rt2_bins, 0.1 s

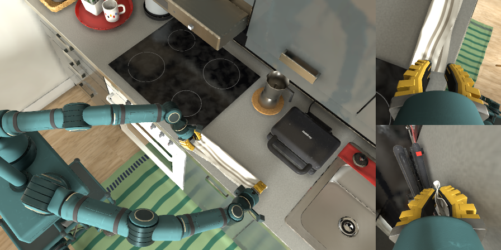R 668 -683 935, 92 -3 -38, -38 1 -92, 1. L 615 -362 950, 17 -52 -84, -97 -23 -5, 29. Camera 170 -710 2226, 34 30 -89, 71 -71 3

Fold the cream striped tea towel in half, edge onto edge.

0 128 128 128 128 128 128 252 128 128 128 128 128 128 175
